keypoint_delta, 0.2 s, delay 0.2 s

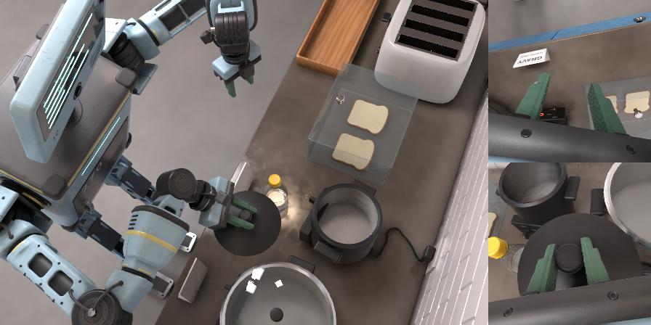R -88 1130 422, 72 68 -14, -19 0 -98, 29. L -101 1040 746, -1 100 -1, 75 1 66, 49. Camera 1367, -8 89 45, 100 9 0

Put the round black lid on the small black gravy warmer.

R579487473495499480508499535 L500500500
